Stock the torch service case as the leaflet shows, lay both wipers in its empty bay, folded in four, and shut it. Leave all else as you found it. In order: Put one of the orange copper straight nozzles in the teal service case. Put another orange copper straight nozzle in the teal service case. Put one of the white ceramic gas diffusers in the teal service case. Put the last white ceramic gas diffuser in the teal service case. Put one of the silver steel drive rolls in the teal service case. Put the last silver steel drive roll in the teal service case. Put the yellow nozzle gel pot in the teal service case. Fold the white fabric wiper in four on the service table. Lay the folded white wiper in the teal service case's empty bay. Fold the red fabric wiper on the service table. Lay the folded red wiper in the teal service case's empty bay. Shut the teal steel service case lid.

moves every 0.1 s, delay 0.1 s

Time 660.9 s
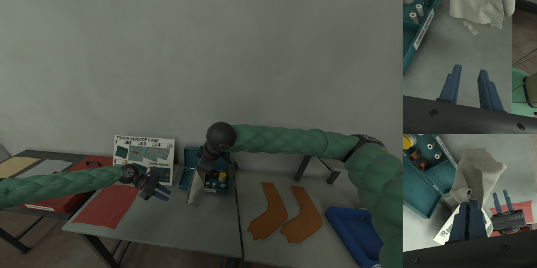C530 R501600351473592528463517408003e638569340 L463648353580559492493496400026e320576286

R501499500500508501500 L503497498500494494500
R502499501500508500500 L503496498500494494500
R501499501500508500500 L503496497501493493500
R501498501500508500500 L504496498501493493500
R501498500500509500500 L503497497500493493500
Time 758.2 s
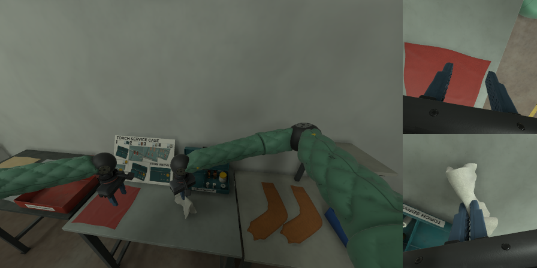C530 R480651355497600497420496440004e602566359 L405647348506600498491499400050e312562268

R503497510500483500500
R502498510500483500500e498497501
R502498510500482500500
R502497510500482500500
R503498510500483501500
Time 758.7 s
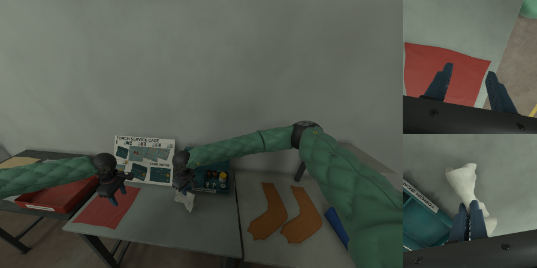C530 R481651361498600496443496418004e602564358 L405648348506600498491499400050e312562268

R502498510500483501500
R502498510500483500500
R501497509500484500500
R502497508500485500500
R502497506500488500500
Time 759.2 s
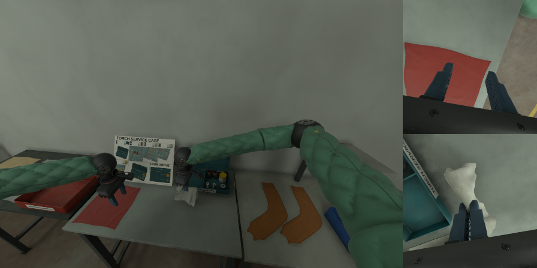C530 R481650367499600496471496404004e603563358 L405648348506600498491499400050e311562268

R503497504501491500500e496498502
R502498503501494500500 Le502504505
R501498501500496500500
hold
hold
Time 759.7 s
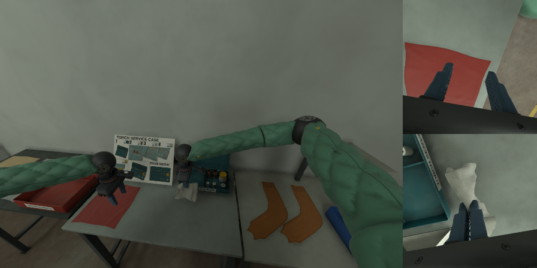C530 R482648370500600496487496401004e602559358 L405646348506600499491499400050e311562267

hold
R501499499
hold
hold
hold
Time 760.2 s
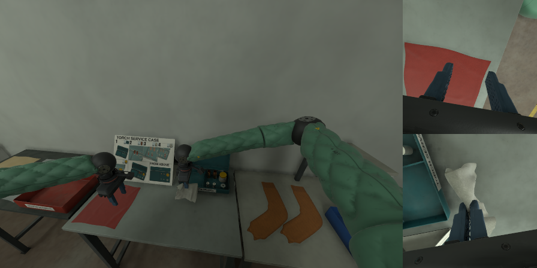C530 R482649370500600496487496401004e602560358 L405647348506600498491499400050e311562267

hold
hold
hold
hold
hold
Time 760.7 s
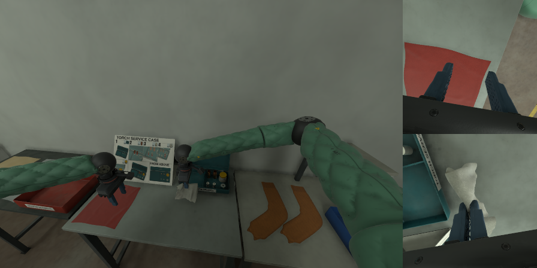C530 R482649370500600496487496401004e602560358 L405647348506600498491499400050e311562267

hold
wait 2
R501499501
R501499503
R502500505
R503502508
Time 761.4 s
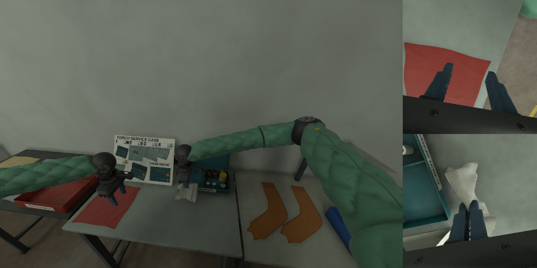C530 R482649371500600496487496401004e602560359 L405647348506600498491499400050e311562267

R504503512
R504504514
R504504516
R504505515
R503505516
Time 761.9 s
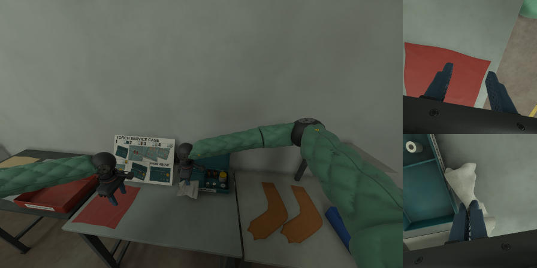C530 R483651376500600496487496401004e603561358 L405647348506600498491499400050e311562267

R502506516
R502505516
R503505516
R503505516
R503506515
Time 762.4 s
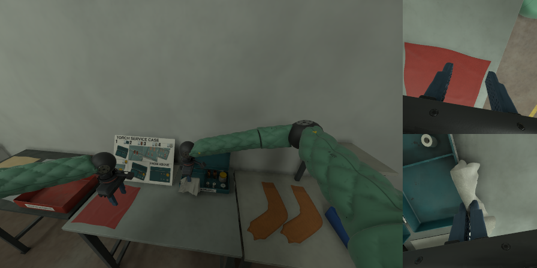C530 R484655386500600496487496401004e602564358 L405647348506600498491499400050e311562267

R503506516
R503505516
R503504516
R504504516
R504506515
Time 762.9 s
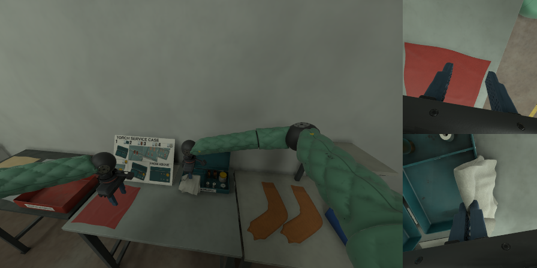C530 R485659395500600495487495401004e600566359 L405647348506600498491499400050e311562267

R504507515
R504508514
R503509514501500501500
R503511513
R503511512
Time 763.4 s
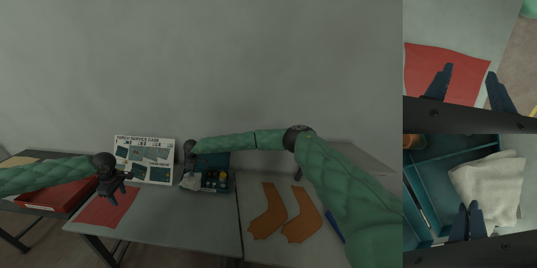C530 R487663403500600496487496401004e599569359 L405647348506600498491499400050e311562267

R503511511
R503511511e487508503
R503511511
R502511511
R502510510
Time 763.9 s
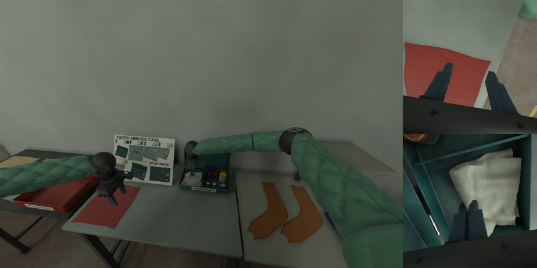C530 R488669409499600496487496401004e596572359 L405646348506600498491499400050e311562267

R502508508
R502505505
R501502503
hold
hold
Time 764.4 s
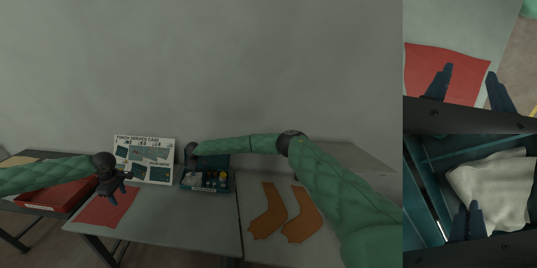C530 R488674414499600496487496401004e594575359 L405646348506600498491499400050e311562267

hold
R501499499500500499512
hold
hold
hold
R501498499501500500500
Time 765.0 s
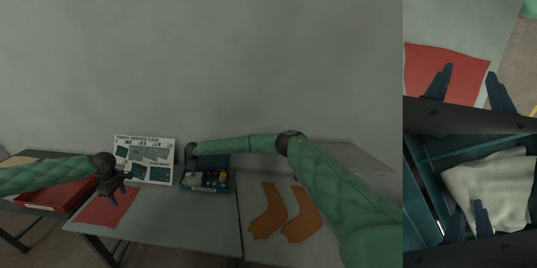C530 R488674414500600496487496401016e594575360 L405646348506600498491499400050e311562267

R501498499503500500500
R501496499505500500500
R501493499507500499500
R501490502508500499505
R501488503509500499500
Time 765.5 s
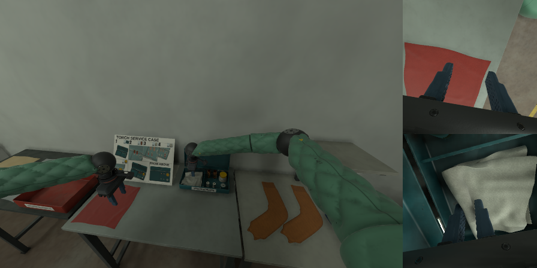C530 R488673414501600501487501401016e595573360 L405646348506600498491499400050e311562267

R502488505509500499500
R503487506510500498500
R503487506511500498497
R502488503510500499500
R501489500507500499500
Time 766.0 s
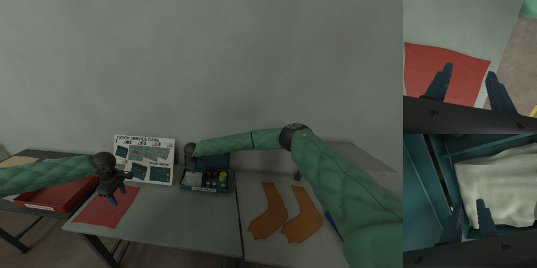C530 R489667417504598520487521403021e596567360 L405646348506600498491499400050e311562267

R499489497504500499500
R498490495502500500500
R498490495
R498489494501500500500
R498489494501500500503
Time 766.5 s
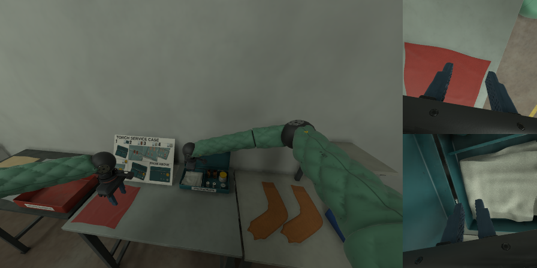C530 R488662417504596527488528405018e597564360 L405646348506600498491499400050e311562267

R498489495501500500500
R498490495501500500500
R498490494
R499491494501500500500
R500492495
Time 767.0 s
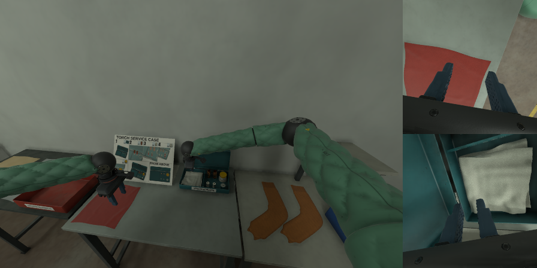C530 R486658414505596529488529405021e597561360 L405646348506600498491499400050e311562267

R500495496
hold
hold
hold
R500498496500500500506 L499498499
R498497492499500500509e492500502 L495498500
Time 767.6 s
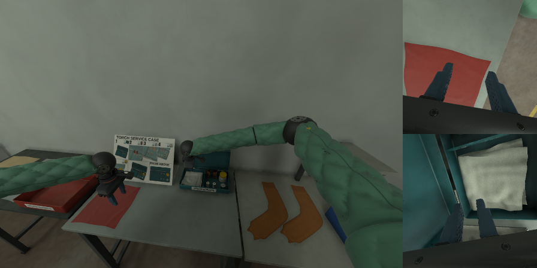C530 R486656413505595530488530405021e597560360 L405646348506600498491499400050e311562267

R495495486498500500500 L490499502
R493493481497500501504 L487500504
R491493474496500501500 L482501505
R489492469496500501504 L478500508500500501500
R487491464495500501500 L475500509
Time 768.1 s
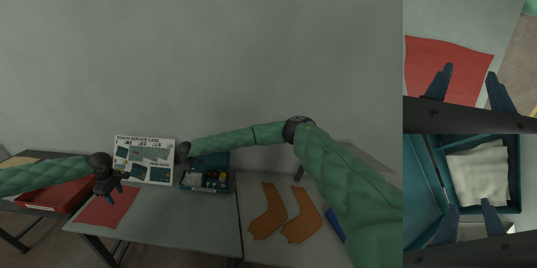C530 R483655405504597526487526404034e596560360 L399648350506600498491499400050e310562264

R486491463494500501503 L475500509
R485491464494500501500e486500504 L474501509
R484492467494500501500 L474501509e499501497
R479493472495500501500 L475502508
R474496475495500501503 L477502508
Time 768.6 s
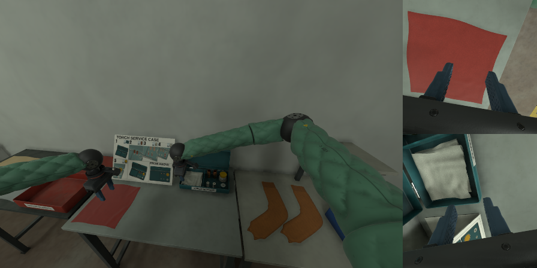C530 R475650387502599516487516402041e592557361 L385648355506600498491499400050e309561259

R468500479495500500500 L479506506
R463500483496500500500 L479506507
R458501484496500501500 L478506506
R456503484496500501503 L478506506
R457504484497500501500 L478506506
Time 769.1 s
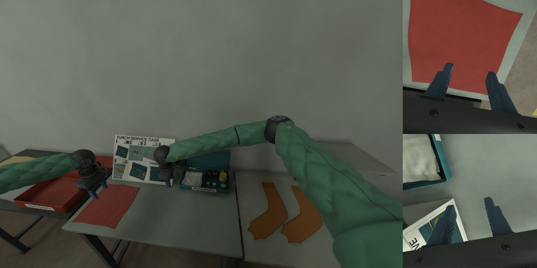C530 R456650377502600508487508401044e577561364 L373652359506600498491499400050e308562255

R460505484497500501500 L479506506
R460505484496500501500 L480506506
R458503484496500501503 L481505506
R457502483497500501500 L480506507
R459503483497500501500 L480508507
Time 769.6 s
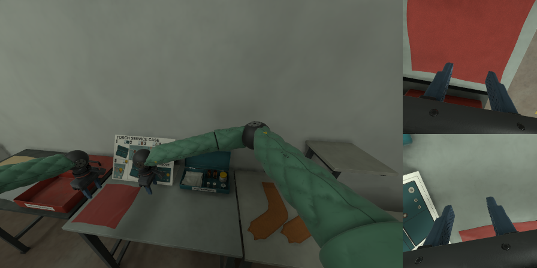C530 R436653370501600501487501401050e556568364 L362656363506600498491499400050e309563254

R460506486497500501500 L482509506e502501510
R464508491498500501500e458513492 L484510505
R466511493 L487511504
R470513495 L489513502
R473518496500500500500 L491516503
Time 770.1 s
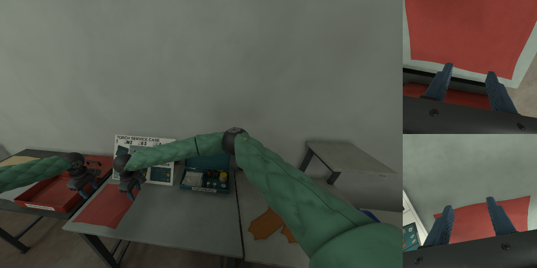C530 R413658364500600496487496401050e536573361 L352663367506600498491499400050e309563255

R476518498 L493515504
R480518499 L495515504
R485517500 L497515503
R490515499 L499514501
R495513499 L500512499
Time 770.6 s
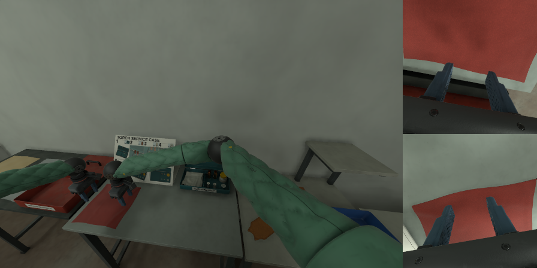C530 R401669363500600496487496401050e523581357 L348672369506600498491499400050e310565259

R499512499 L501512498
R501511499 L502511498
R501510499 L501509498
R501509499 L500507499
R502506499 L500504499
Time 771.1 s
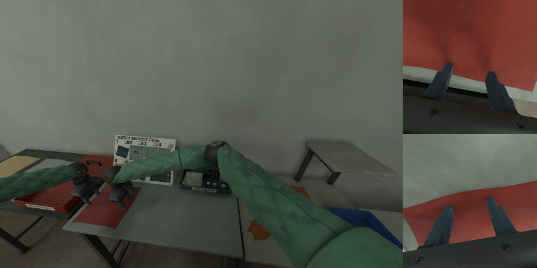C530 R399676363500600496487496401050e520585355 L348679369506600498491499400050e311567260

R502502500 L501501499
hold
hold
R501499499
hold
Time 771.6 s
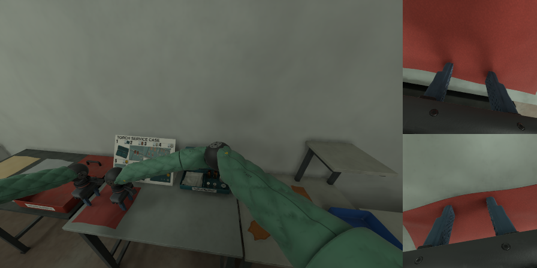C530 R400678363500600496487496401050e521586355 L348681369506600498491499400050e311568261

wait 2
L501499499
R501500499 L501500499
R501501499 L501501499
R501502499 L501502499
R501501499 L501502499
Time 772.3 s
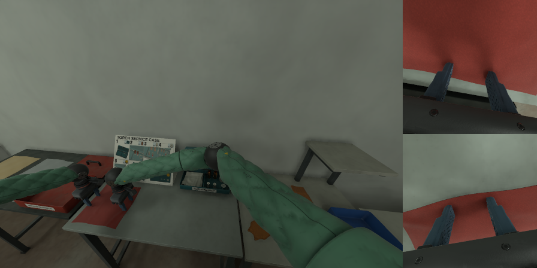C530 R400679363500600496487496401050e520587355 L348681369506600498491499400050e311568261

R501501499 L501501499
R501502499 L501501499
L501502499
R501502499500500500490 L501502499500499500490
R501502499500500500490 L501502499500500500490
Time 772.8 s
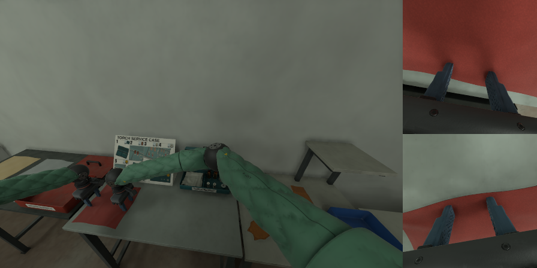C530 R399680364500600496487496401050e520587355 L347682369505600498491499400050e311568262

R501502499500500500490 L501501499500500500490
R501502499500499500490 L501502499500500500490
R501502499500499500490 L501502498499500500490
R501501499500500500490 L501501498499500500490
R501501499500500500494 L501501498500500500494
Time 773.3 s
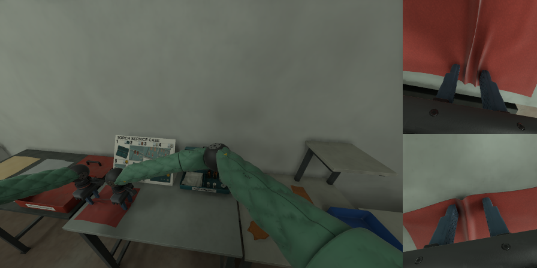C530 R399680364500600496487496401030e519587355 L347682370505600498491499400031e311568263

hold
hold
hold
R501501498501500501490 L501502498499500500490
R501502498501500501490 L501502498500500500490
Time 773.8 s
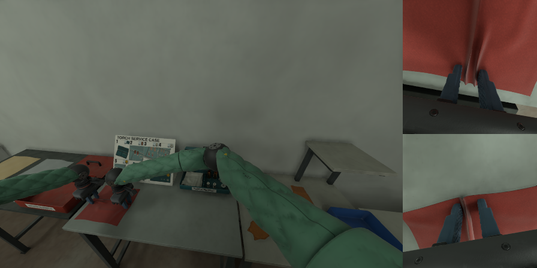C530 R399679364500600496487496401025e519587355 L347682370505600499491499400025e311568262

R502501499500500500493 L501501498500500500492
R502501498500500500493 L501501497500500500492
R501502499500500500495
L501502498
hold
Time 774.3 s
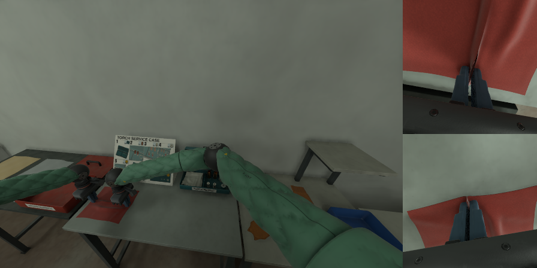C530 R399680364500600496487496401003e520587355 L348682370505600499491499400006e311568262

R502501499
L501501498
hold
R502502499
L501502498
hold
L501501498
hold
hold
R502501499 L501502498
hold
hold
R502502499 L501501498
hold
hold
L501502498
hold
hold
L501501498
hold
L501502498
R502501499
hold
R502502499 L501501498
hold
hold
hold
L501502498
hold
R502501499
L501501498
R502502499
L501502498
hold
L501501498
hold
L501502498
hold
hold
L501501498
hold
hold
L501502498
R502501499
hold
R502502499 L501501498
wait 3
R501500498 L501500498
R501498498 L501498498
R501495498 L501494499499500500495
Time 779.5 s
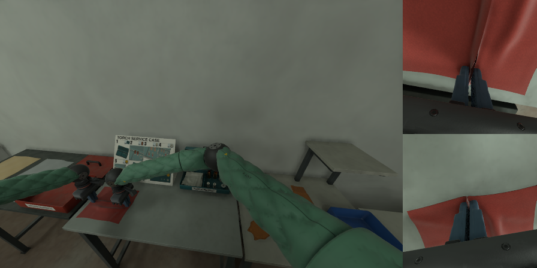C530 R399679364500600496487496401003e520587355 L348682370505600499491499400006e311569262

R502490498 L501490499
R502486499 L501486499
R501483499 L502485498
R501485499 L502486498500500499500
R501488499 L501488498
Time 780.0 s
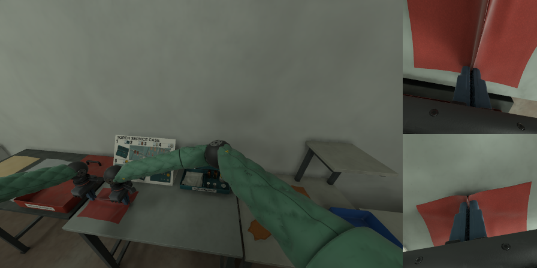C530 R399674363500600496487496401003e521584356 L348677369506600498491498400003e311567260

R501491499 L500492499
R501494499 L501494500
R502497499
L501497499
hold
